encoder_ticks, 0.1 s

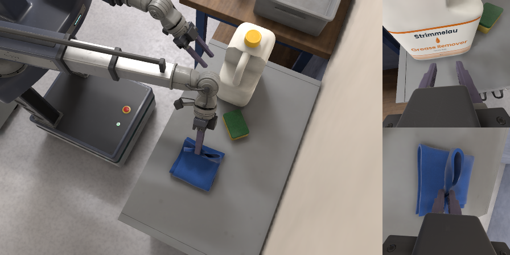R joints -12 126 141 -36 -88 9, 739 -169 57, 15 -57 -81, 1 -82 58, 7. L joints -4 4 9 1 -43 -1, 636 131 87, 72 -5 -69, -7 -100 0, 36. Torso joints 661. Camera 823 -421 1042, -13 30 -95, 91 42 1
1914,126,141,1640,1045,2148,7,2006,4,9,2054,1555,2039,36,661

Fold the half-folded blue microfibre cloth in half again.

1918,126,140,1707,1058,2152,0,2006,4,9,2054,1555,2039,36,661
